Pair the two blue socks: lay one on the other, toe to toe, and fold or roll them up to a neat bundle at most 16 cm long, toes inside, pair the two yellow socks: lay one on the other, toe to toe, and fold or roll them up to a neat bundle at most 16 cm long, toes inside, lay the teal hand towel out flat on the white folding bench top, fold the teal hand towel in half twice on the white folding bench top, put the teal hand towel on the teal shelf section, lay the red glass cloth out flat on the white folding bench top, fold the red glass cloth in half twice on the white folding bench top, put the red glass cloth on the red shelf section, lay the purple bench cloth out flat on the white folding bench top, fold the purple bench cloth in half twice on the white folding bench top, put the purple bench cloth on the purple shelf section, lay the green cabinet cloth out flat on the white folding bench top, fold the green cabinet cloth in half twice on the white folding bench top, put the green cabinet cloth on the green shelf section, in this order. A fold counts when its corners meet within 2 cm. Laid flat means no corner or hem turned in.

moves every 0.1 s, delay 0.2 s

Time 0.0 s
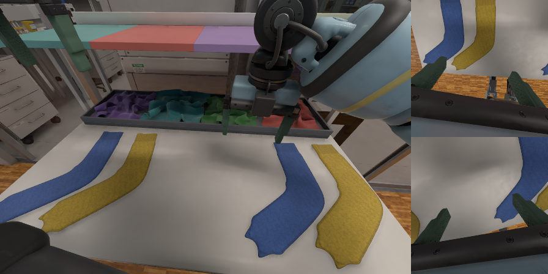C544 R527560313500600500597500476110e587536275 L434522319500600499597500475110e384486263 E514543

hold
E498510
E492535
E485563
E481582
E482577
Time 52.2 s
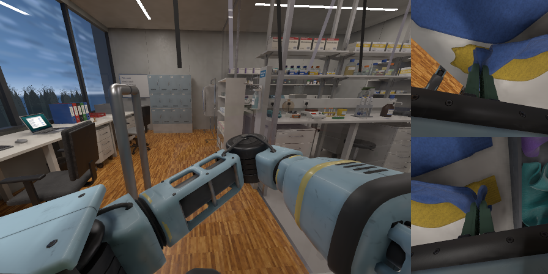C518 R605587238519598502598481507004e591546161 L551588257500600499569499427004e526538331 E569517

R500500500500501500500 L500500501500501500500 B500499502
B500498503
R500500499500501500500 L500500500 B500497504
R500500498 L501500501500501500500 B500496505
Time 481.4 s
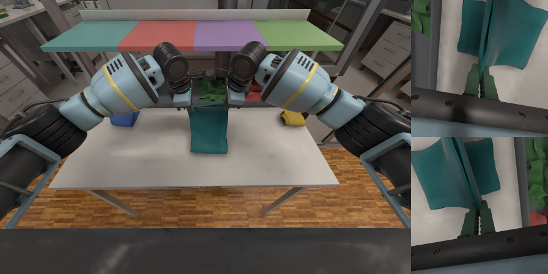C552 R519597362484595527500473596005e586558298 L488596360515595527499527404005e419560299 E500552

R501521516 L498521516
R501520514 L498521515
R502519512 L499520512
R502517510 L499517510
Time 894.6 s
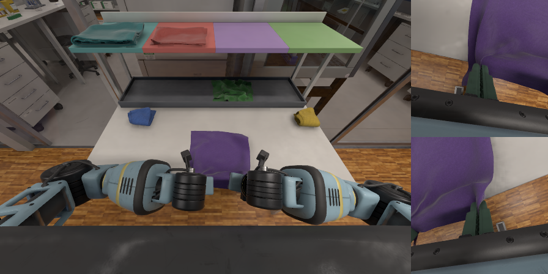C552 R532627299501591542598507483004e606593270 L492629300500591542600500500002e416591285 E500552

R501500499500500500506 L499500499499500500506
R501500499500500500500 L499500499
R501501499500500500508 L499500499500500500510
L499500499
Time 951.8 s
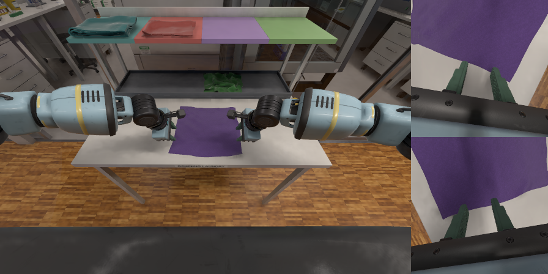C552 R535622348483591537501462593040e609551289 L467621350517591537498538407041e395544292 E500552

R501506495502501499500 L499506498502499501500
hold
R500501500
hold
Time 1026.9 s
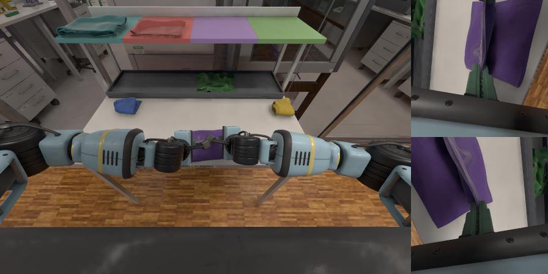C552 R516620343480567571501427569002e602574286 L489620337522567571499572431003e402565292 E500552

R501509492505500499500 L500510492505500500500
R500509492505500500500 L500509492505500500500
R500510493505501500500 L500510492505500500500
R500510493505501500500 L499510493505500500500
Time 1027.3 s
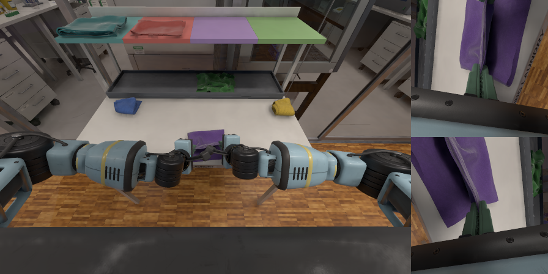C552 R516625339480562576500423563002e602578284 L489624334521562575499577437003e402570290 E500552

R500510493505500500500 L499509494505500500500
R501509494505500500500 L500508494504500500500
R501507495504500500500 L500507494504500500500
R500505496 L500505496503500500500
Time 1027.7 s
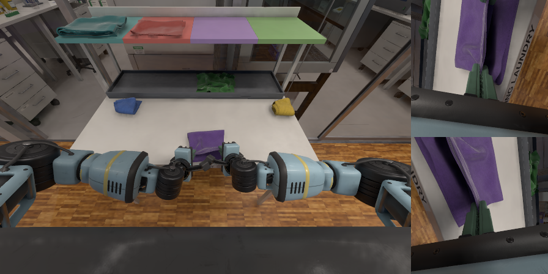C552 R516629336480556580501418557002e602583281 L489628331522557580499582442003e402575288 E500552

R500503498501500500500 L499502498e502500501
L499501499
hold
hold
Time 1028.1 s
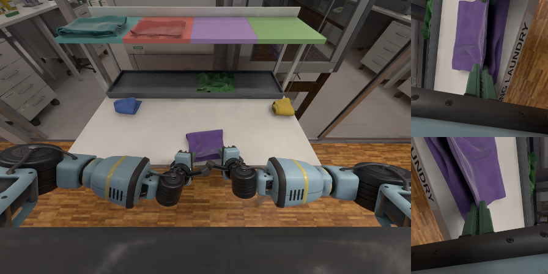C552 R516630334480554582501416555002e602585279 L489630329522554582499584445003e403577288 E500552

L500500500
L500500499
L500500498501500501500
R500500500501500499500 L500500497
L501500497
R501500500 L500500498500499500500
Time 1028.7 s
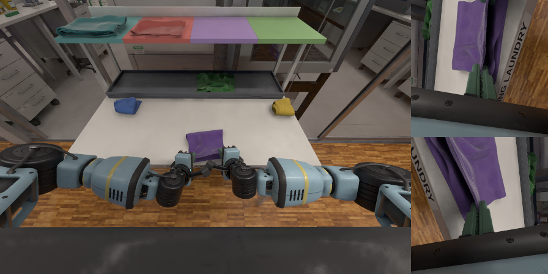C552 R516630334480553582501416555002e602585279 L489630329521553582499584446003e403577288 E500552

R501500500500501500500
hold
L500500500
hold
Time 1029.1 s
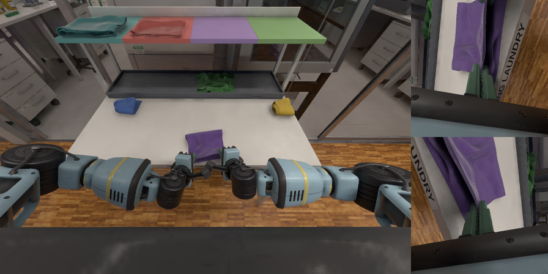C552 R516630334480553582501416554002e602586279 L489630328521553582499584446003e403578288 E500552

R500500501500500500514 L500500500500500500515
R500499501500500500506 L499499500500500500506
R500497501500500500511 L499498501
R500496502 L500496502
R500496503500500500514 L501496502500501500513
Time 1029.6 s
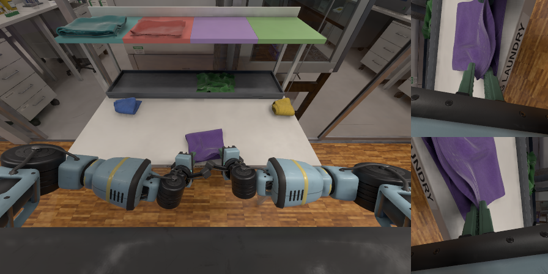C552 R516630335480553582501416554002e602586279 L489630328521553582499584446016e403578288 E500552

R500496503 L500496502
R500496502500500500507 L500497502500500500514
R500497501 L500497502
R500498500 L500498500
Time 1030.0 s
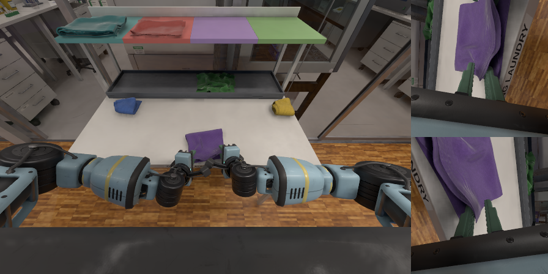C552 R516629336480553582501416554019e602585280 L489629329521553582499584446020e403576288 E500552

R500499498e500497502 L500499497
R500499495 L500500494
R500500492 L500500492
R500501489500500500504 L500499490500500500505
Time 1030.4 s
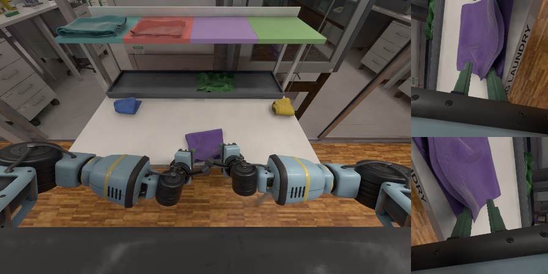C552 R516628335481553582501416554026e602584280 L489628329521553582499584446026e403576288 E500552

R500500489 L500499489
R499500490 L500500490
R499499492 L499500492500500500497
R500498494499500500500 L499498494499500500500
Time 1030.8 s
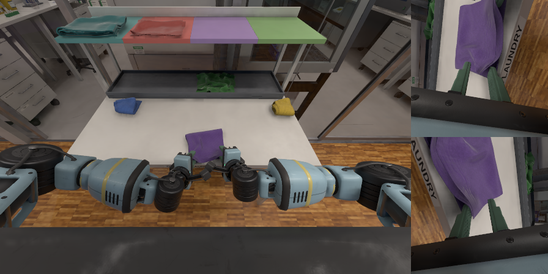C552 R516628331481553582501416554030e603585279 L489627325521553582499584446031e402577287 E500552

R500496496496500500500 L500496495496500500500
R499493497495500500505 L501494497495500500507e500491504
R500493498494500500500 L500493498494500500500
R500495499495500500500 L500495498495500500500
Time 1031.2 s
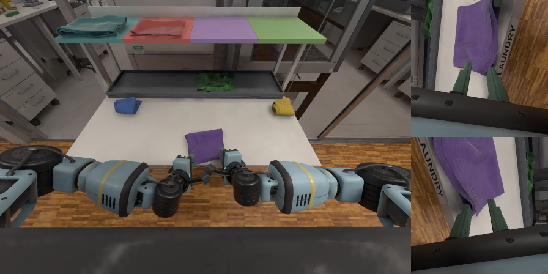C552 R516627329480555581501417556030e603585279 L489626322521555580499582443028e402577287 E500552

L500498499
hold
hold
hold
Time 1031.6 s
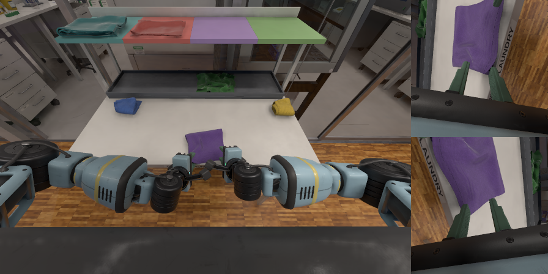C552 R516625328480560577501421561035e604583280 L489625321521561577499579438035e402575288 E500552

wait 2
R500500502498500500500 L500500503498500500500
R500499504496500500505 L501500506496500500505
R500499508493500500500 L501500511493500500500
R500500512489500500497 L501501514489500500500
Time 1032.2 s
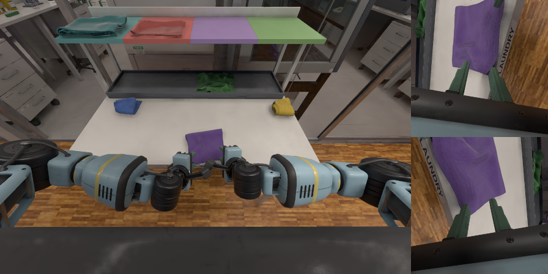C552 R516625329480562576501422563035e604582281 L489624322521562576499578437035e402574289 E500552

R500500515487500500500 L500500517487500500500
R500499516486500500500e497482512 L501499518486500500500
R499499516485500501500 L501499518485500500500
R500499517485500501500 L502498518484500500500
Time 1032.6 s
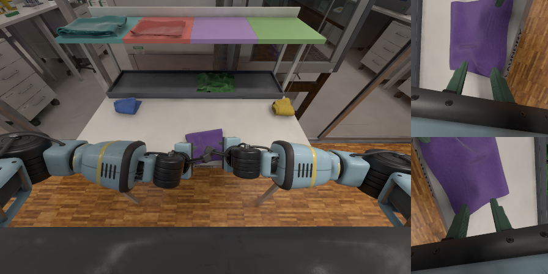C552 R516625334480573565501433575037e603578283 L489625328521573565499566425040e401570290 E500552

R500499515486500500500 L502499516486500500500
R500499513488499500503 L502499515488500500500
R500499509491499500500 L501499510491500500500
R500499505494500500500 L500498507495500500500e504492504
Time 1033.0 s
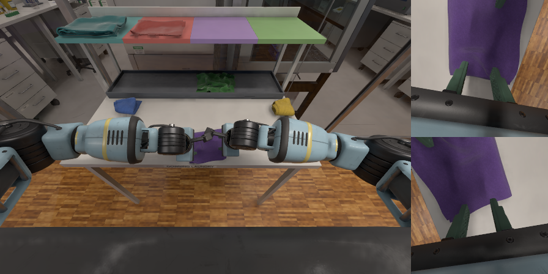C552 R516624341480585548501451587038e600572288 L490624336520586548499549413040e403563293 E500552

L500500503497500500500
R500499501 L500500501
hold
hold
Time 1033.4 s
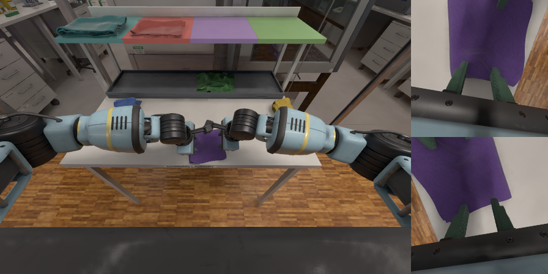C552 R516624343480588542501457590040e598569290 L490624338521589541499542409040e405560295 E500552

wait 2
R500503499 L500503499
R500506498499500500500 L499506498
R500509497 L499509497
R500510496 L499511497
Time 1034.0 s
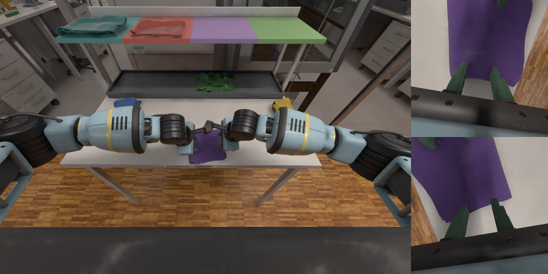C552 R516624343480588542501457590040e598570290 L490624338521589541499542409040e405560295 E500552

R500512496 L500513496
R501512496 L500512496
R501510496 L500509497
R500506497 L499506498
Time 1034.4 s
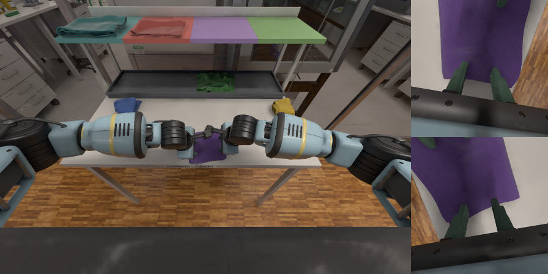C552 R516629341480589541501458591040e598572289 L490629337521589541499542409040e405563294 E500552

R500503499 L500504499
hold
L499503499500500501500
hold
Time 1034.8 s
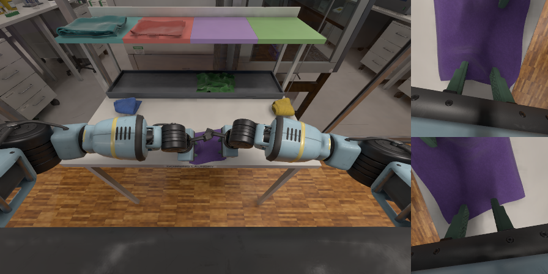C552 R516631340480589542501458591040e599574288 L490631336521589541499542409039e405565294 E500552

hold
R500501498 L500503498
R500501496 L500503497
R500501493 L501503495
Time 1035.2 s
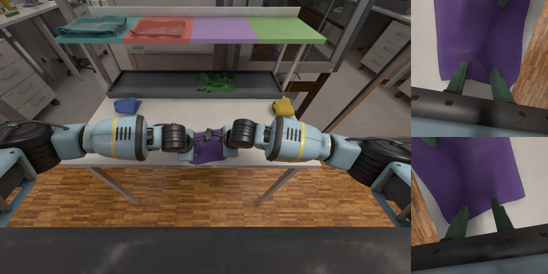C552 R516631340480589541501458591040e599573288 L490631336520589542499543410039e405565294 E500552

R500501491 L501503493
R500502488 L501504491
R500502487 L500504491
R501502486e505499497 L500504490
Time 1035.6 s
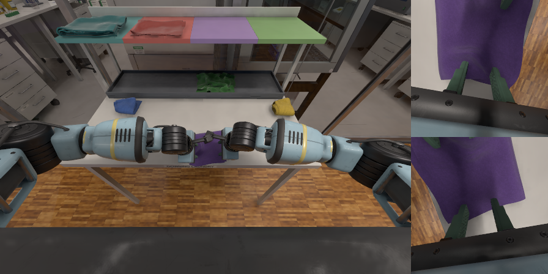C552 R516631337480589542501458591040e599574288 L490631334520589542499543410039e405565294 E500552

R501502487 L501504491499500500500
R500502488 L501504491
R500503489 L500504492
R500503491 L499504494
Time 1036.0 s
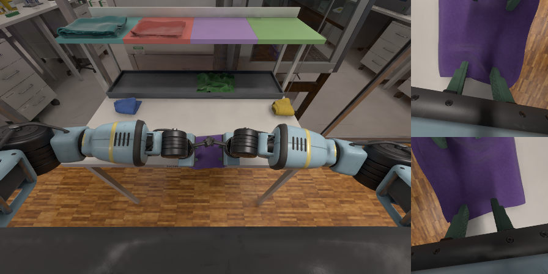C552 R516631331479589542501458591039e601574287 L491631331520589541499543410039e405566294 E500552

R500503494 L499504496
R500503497 L500504497
hold
R501503499
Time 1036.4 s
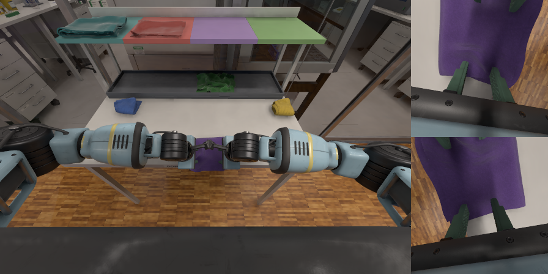C552 R516631328479589542501457590039e602575286 L491631329520589541498543410039e405566293 E500552

hold
R501502500 L499503499
R501495500501501500500 L499497499502500500500
R502487500504501500500 L498489498504500500500
R503481499508500500500 L498483498507500499500
R503481498510500500500 L498482497510500499500
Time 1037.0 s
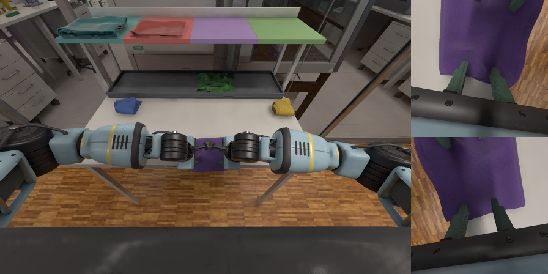C552 R516631328480588542501457590040e602575286 L491631328520588542498543410040e404566293 E500552

R502488494511500500500 L499489494511500500500e497499499
R500496490512500500500 L500497490511500500500
R500501484513500500500 L500500484513500500500
R500501480514500500500 L499501480514500500500
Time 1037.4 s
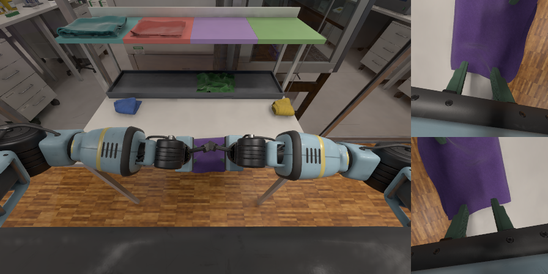C552 R517623327480582554501445584040e605574285 L490624327521582553499555416040e402565292 E500552

R500502478514500500500e499515492 L500502478514500500500
R499502478514500500500e497515492 L500502478515500500500
R499502482514500500500e496516492 L500502482514500500500
R499503487513501500505e496515492 L501503488513500500505
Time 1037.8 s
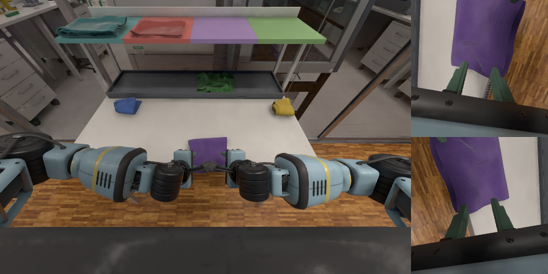C552 R517624319480569569501430571040e606580281 L490624319521570568499570429040e402571290 E500552

R500506493512501499500 L501506493512500500500
R501508497512500500500 L500508497512499500500
R500512498511500500500 L500512498511499500500
R500514499511500500500 L500514498511500500500e508513496
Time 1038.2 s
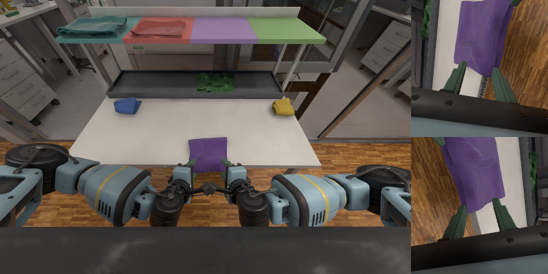C552 R517625313481555581501417556045e604586278 L490626313522555581499583444045e405579288 E500552

R499515498511500500500 L500515498510501500500
R500515498509500500505 L500514499509500500505
R500511499506500499500 L500512499507500500500
R500507500504500500500 L500508500504500500500
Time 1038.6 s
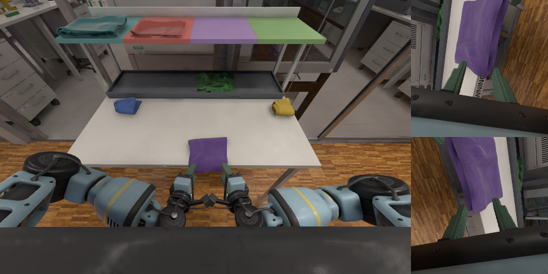C552 R517631312481540589501409541045e602592274 L490631312521541589499591458045e408585286 E500552

R500504500502500500500 L500504500502500500500
R500502500
hold
hold
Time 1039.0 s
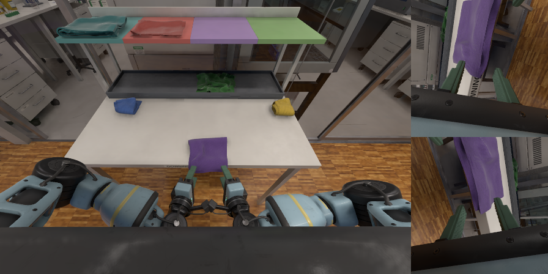C552 R517634312481534592501406535050e601595272 L490635312521534592499594465050e409588284 E500552

R500501503 L499501503
R499501506 L499501506500500500504
R499502510 L499501511
R498503512501499500500 L499502514
R498504514e497496506 L499502515500500500497
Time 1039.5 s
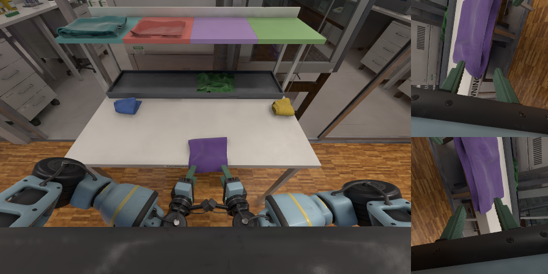C552 R517635313481534592501406535050e601595272 L490635313521534592499594465053e409588284 E500552

R498503514500500500505e497495507 L499501514e500493504
R499502511 L499501511
R499502507 L499501508
R500502503500500500497
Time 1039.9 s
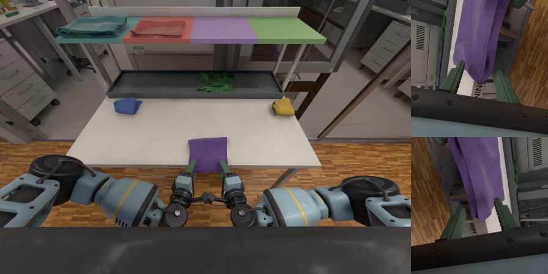C552 R516636319480533592501406534054e600593274 L489636319521534592499594466051e409586285 E500552

R500500501
L500500500
L500500500500500500504
hold
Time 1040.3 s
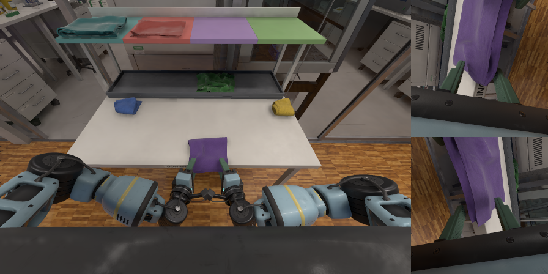C552 R516637321480533592501406534052e600593275 L489636321521534592499594465051e408585286 E500552

L500500500500500500497
hold
hold
R500499500500500500494 L500498500500500500494
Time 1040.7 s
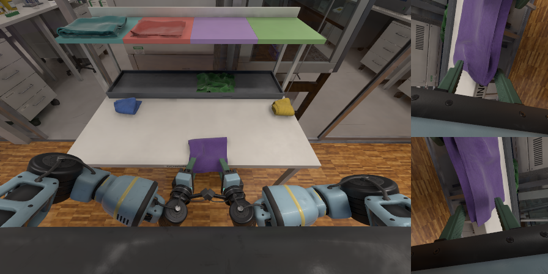C552 R516636321480533592501406534052e600593275 L489636321521534592499594465053e408585286 E500552

R500497500500499500488 L499497500500500500488
R501494500 L499496500
R502494500500500500494 L499495499500500500494
R502494501 L499495499
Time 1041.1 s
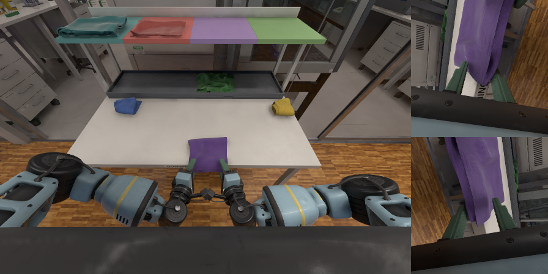C552 R516636321480533592500406534040e600593275 L489635321521534592499594465040e408585286 E500552

R501495501500500500491 L499496499500500500491
R500498500 L500498499
R500500499500500500492 L500500498500500500490
R500501499 L500502498500500500492
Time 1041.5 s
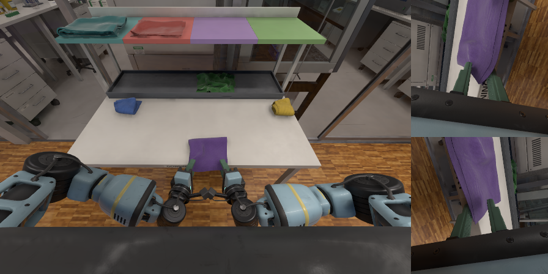C552 R517633321480534592500406534025e601592275 L489634321521534592499594465025e407584286 E500552

R500501499500500500492 L500502498500500500494
R500502498 L500502498
R500502498 L500502498500500500497
R500502499 L500502499
